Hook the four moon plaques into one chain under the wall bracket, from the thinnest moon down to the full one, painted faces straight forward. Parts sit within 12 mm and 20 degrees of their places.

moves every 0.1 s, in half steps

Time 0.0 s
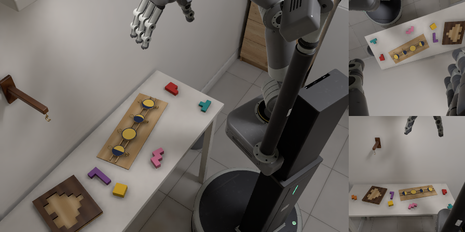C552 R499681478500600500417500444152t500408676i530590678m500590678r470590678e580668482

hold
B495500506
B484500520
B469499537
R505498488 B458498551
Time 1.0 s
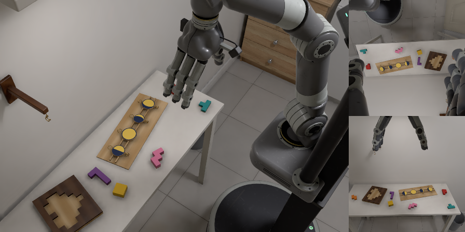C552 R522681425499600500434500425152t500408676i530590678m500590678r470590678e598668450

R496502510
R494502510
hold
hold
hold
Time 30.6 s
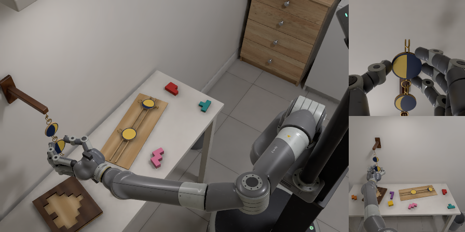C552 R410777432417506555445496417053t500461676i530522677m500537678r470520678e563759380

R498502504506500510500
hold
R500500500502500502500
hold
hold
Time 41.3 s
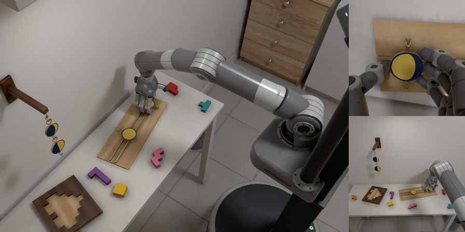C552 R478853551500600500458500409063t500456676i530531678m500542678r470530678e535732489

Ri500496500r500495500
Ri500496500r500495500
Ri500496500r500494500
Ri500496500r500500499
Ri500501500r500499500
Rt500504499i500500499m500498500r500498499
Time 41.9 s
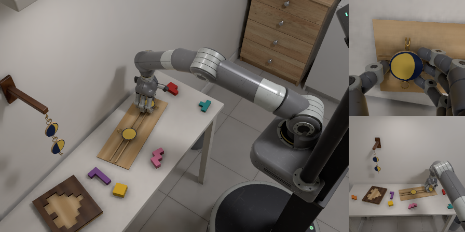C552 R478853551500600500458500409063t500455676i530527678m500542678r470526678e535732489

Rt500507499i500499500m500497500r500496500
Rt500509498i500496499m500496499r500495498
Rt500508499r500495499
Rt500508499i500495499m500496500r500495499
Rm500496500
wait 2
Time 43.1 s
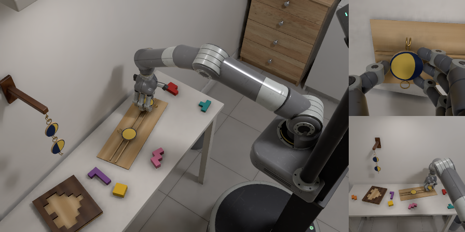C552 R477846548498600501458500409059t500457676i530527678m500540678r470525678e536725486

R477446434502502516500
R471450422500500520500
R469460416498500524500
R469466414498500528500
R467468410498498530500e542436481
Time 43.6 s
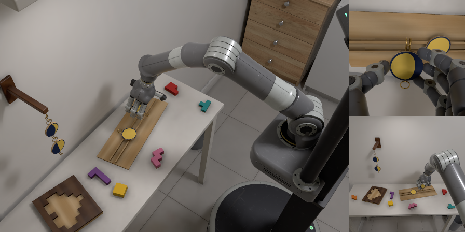C552 R468833524474596501458490410059t500457676i530527678m500540678r470525678e543707473

R469470410498498532500e544442495
R467474414498498532500
R469478420500498528500
R469480426502498524500
R471482434502498522500
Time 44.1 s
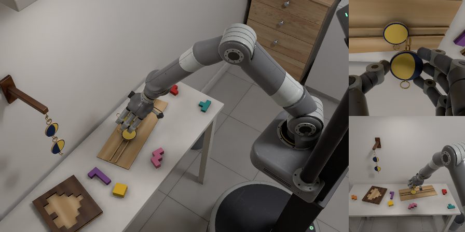C552 R458826501449586501464480409059t500457676i530527678m500540678r470525678e553695473

R479486454504498516500
R488492468504500512500
R488494470502500510500
R488490474502500508500
R486488472504500510500
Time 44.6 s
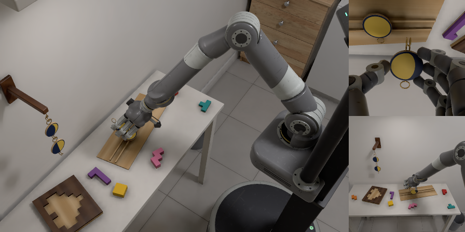C552 R454824492441580505466481408059t500457676i530527678m500540678r470524678e559694488

R481488458506500514500
R469482436512504520500e490524526
R461476412518508524500e468514470
R461472399522510524500e455510433
R463474398522514522500
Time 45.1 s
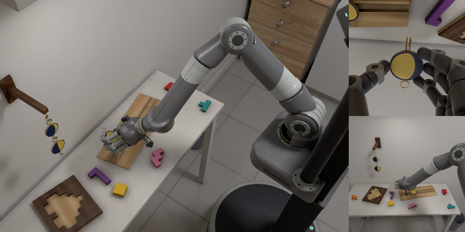C552 R445818471428566521463488408059t500457676i530527678m500540678r470524678e554699488

R461476404524516522500
R455478407524516522500
R453476407522518520500
R455472411520518518500
R457470413520516518500
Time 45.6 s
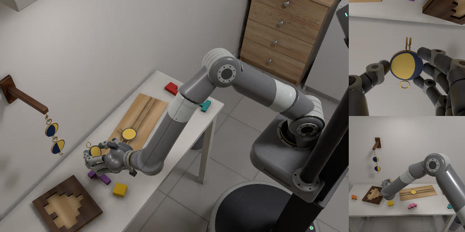C552 R433810446423546544450498414059t500457676i530527678m500540678r470524678e541707461

R457470417516512518500
R457470425512508516500
R459468437508506512500
R463468450504502506500
R468470462
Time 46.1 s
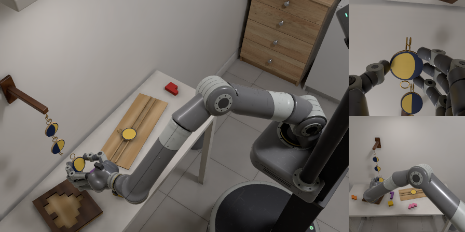C552 R421801429422535552444500417059t500457676i530527678m500540678r470524678e537718441

R476474476e496510490
R486482488e496506498
R494492496e498502500
Re500500500
hold
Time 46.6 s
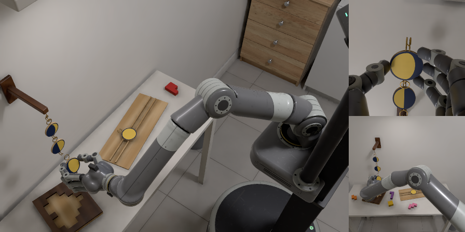C552 R419798426422534552445500417059t500457676i530527678m500540678r470524678e536719439

hold
R492498506502500502500
R484498510
R484500510502500500500
R488498510
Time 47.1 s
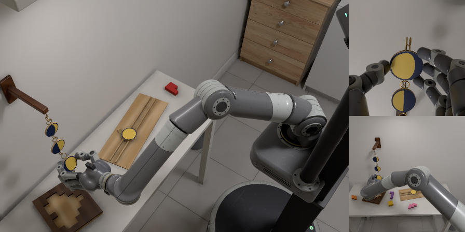C552 R416798428422533553445501417059t500457676i530527678m500540678r470524678e535721439

R490500508
R490504508
R492508504
R496508502
R498506502502498504500
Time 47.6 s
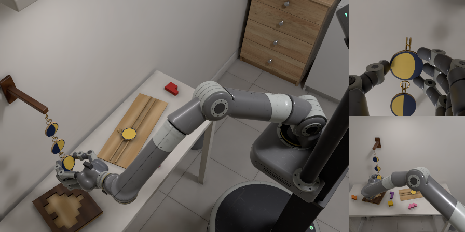C552 R413800430421533552445501417059t500457676i530527678m500540678r470524678e534723440

R498506504504498508500
R496508506508500512500
R492506508508500514500
R492508506508500512500
R494508506510500512500
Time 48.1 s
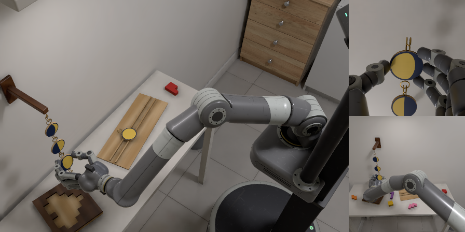C552 R412802432418520554445501416059t500457676i530527678m500540678r470524678e533727436

R496508504510500514500
R496508502510500516500
R494506504510500518500e500534462
R492508506512500516500e501536458
R494506504510500512500e502530466
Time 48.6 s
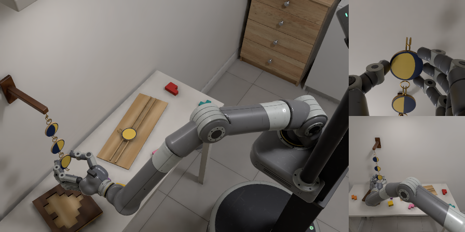C552 R410803433417502555445501417059t500457676i530527678m500540678r470524678e533736428

R498506504506500510500
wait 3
Rt500506499i500497499m500497499r500497499
Rt500502500i500499500m500499500r500499500
Rt500499500i500501500m500501500r500501500
Rt500498500i500502500m500502500r500502500
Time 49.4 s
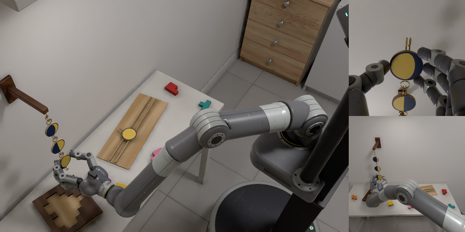C552 R409804433416498555445501416061t500456676i530527678m500541678r470526679e533739425

Rt500497500i500504500m500504500r500503500
Rt500496500i500505500m500505500r500504500
Rt500487500i500520500m500512500r500521499
Rt500489500i500519500m500508500r500523499
Rt500494500m500503500r500517499
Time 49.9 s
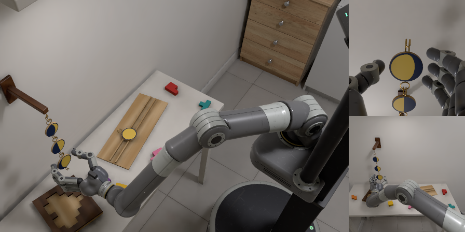C552 R410804433417499555445501417082t500445676i530546678m500551678r470546678e533739426

Rt500501500r500507500
Rt500503500
Rt500503500
R502498500
R512500494
R522500488
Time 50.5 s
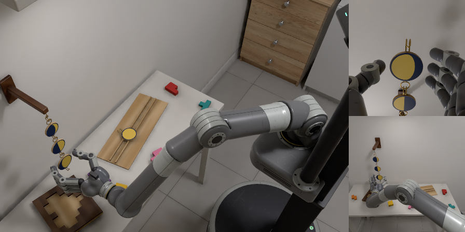C552 R411804432416499555445501416079t500448676i530549678m500550678r470550678e533738425

R534502486500502498500
R544508493498502494500
R552514513492502486500
R554516535488502480500
R551520553486504474500
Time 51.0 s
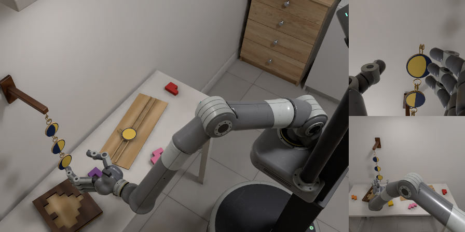C552 R425808436418512555444503417079t500448676i530549678m500550678r470550678e536727427

R547522561484506468500
R541518561482508466500
R535512558484508464500
R531514556484508464500
R529516556484506464500
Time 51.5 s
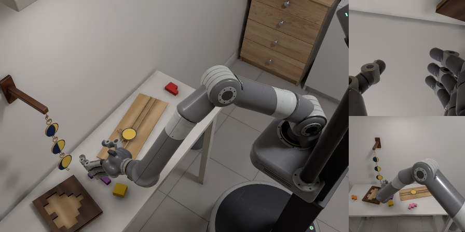C552 R435813451431545556441509420079t500448676i530549678m500550678r470550678e540711444

R529516554484504464500
R529514554482502466500
R527516554482500466500
R525516556482498466500
R525518558480498466500
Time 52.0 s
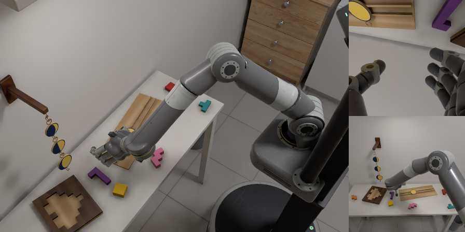C552 R443818466450573547445515418079t500448676i530549678m500550678r470550678e544704462

R525520560478496468500e513500586
R523522558476496468500e511508590
R521522558476494470500e509516588
R519520556474494472500
R521522558474496472500
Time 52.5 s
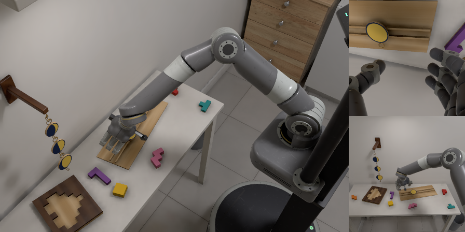C552 R450824481471592526453510413079t500448676i530549678m500550678r470550678e547706485

R523524562474496472500
R523530564472494472500
R523536570474496472500
R523542574478498472500
R519546562482498478500
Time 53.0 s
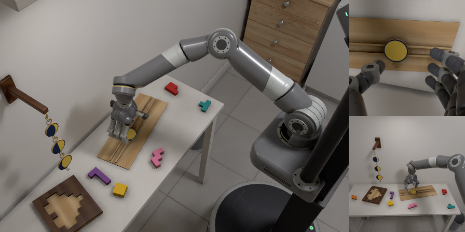C552 R456832497494600505457502410079t500448676i530549678m500550678r470550678e547720504

R515544548488500486500
R510536534
R504526522500500498500
R502512510
hold
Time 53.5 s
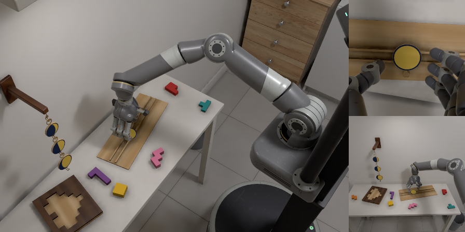C552 R458841506500600499458500409079t500448676i530549678m500550678r470550678e546729508

hold
R500514500
R498530500
R496538500
R496536502e492528504
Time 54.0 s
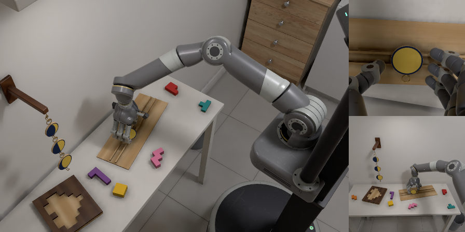C552 R458847506500600500458500409079t500448676i530549678m500550678r470550678e544732508

R498530500e496524506
R498522500
R500518500
R500516498
hold
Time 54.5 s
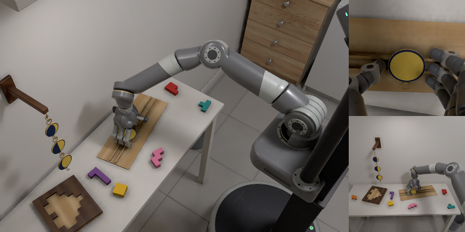C552 R457853506500600500458500409079t500448676i530549678m500550678r470550678e543737509

R500502500
hold
R500502500t500504500i500496500m500496500r500496500
Rt500505500i500495500m500495500r500495500
Ri500495500
Rt500505500i500495500m500495500r500495500
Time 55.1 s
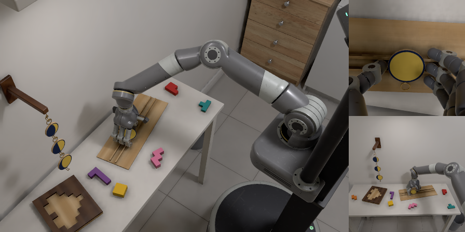C552 R457853506500600500458500409072t500451676i530544678m500546678r470546678e543737509

Rt500505500i500495500m500495500r500495500
Rt500505500i500495500m500495500r500495500
Rt500501500i500495500m500499500r500495500
Ri500495500r500495500
Ri500495500r500495500
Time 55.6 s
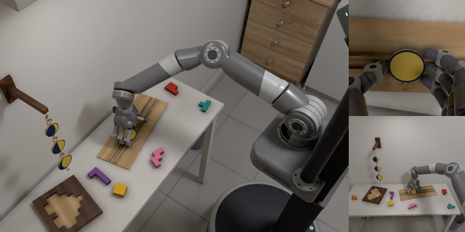C552 R457853506500600500458500409067t500453676i530537678m500544678r470540678e543737509

Ri500495500r500495500
Ri500495500r500495500
Ri500495500r500495500
Ri500495500r500494500
Ri500499500r500494500
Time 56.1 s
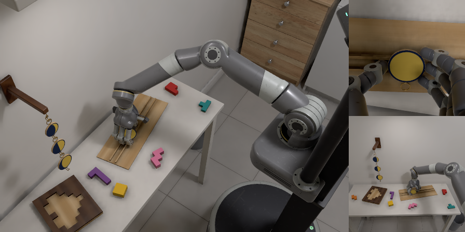C552 R457853506500600500458500409068t500453676i530532678m500544678r470534678e543737509

Ri500501500r500494500
Rr500494500
Ri500499500r500499500
Rt500504499i500497499m500498499r500499499
Rt500507499i500496499m500496499r500497499
Rt500509499i500495499r500496499
Rm500496500
Rr500495499
Rm500495500
R500498500
R500488500
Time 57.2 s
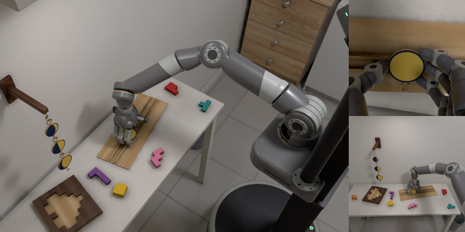C552 R457853506500600500458500409065t500454676i530531678m500543678r470530678e543737509

R498476496
R494466478502500504500
R489460458506502510500
R483464434512502520500
R477470420516504528500
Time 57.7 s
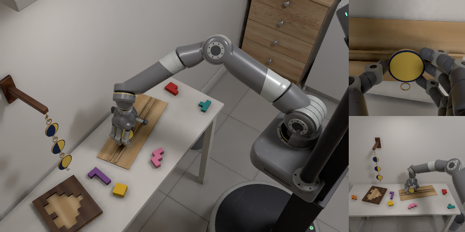C552 R455845497492600505457501410065t500454676i530531678m500543678r470530678e544727505

R475474416516504530500
R473478420516504532500e495448434
R473484428518504532500e489456422
R473486430518504532500e485464410
R471488430518504534500e485472400
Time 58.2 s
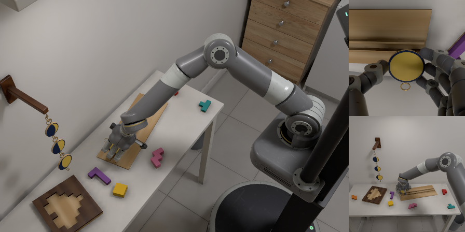C552 R447839476464591522453502412065t500454676i530531678m500543678r470530678e542713485

R471490430518504534500e483484396
R471488430518506532500e483498398
R469486430520506532500e483510402
R467486430520504534500
R463482430518504536500
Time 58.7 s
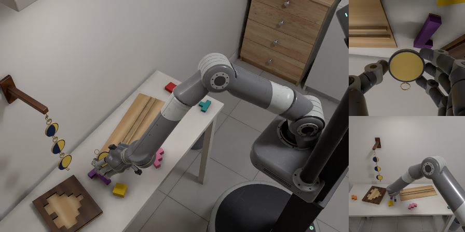C552 R438836456440571538448502414065t500454676i530531678m500543678r470530678e537713458

R461482429518506534500
R461486425520506534500
R459484423520504534500
R455480425518504532500
R453476439514504524500
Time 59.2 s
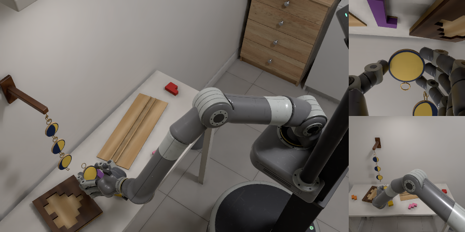C552 R426830435424542550444499417065t500454676i530531678m500543678r470530678e534727433

R455478453510502516500
R466480472
R476484484502500504500
R488490494
hold
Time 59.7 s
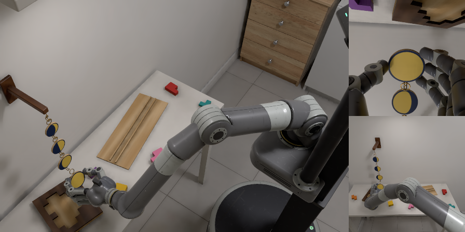C552 R418826428422534553443499418065t500454676i530531678m500543678r470530678e533735426

hold
hold
hold
R494500504
R490498506
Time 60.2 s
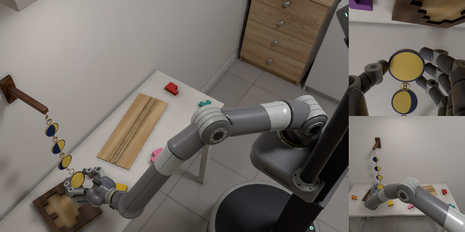C552 R417826428422534553444499417065t500454676i530531678m500543678r470530678e533735426

R488500508
R488500510
R490504508
R494508504
R496510502500498502500
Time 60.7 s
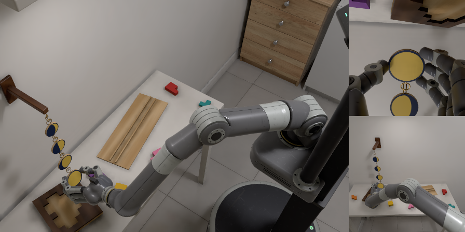C552 R415827430422534553444499417065t500454676i530531678m500543678r470530678e532738427

R498508502502498504500
R498508504504500506500
R496508504506500510500
R494510504508500510500
R496508504508500510500
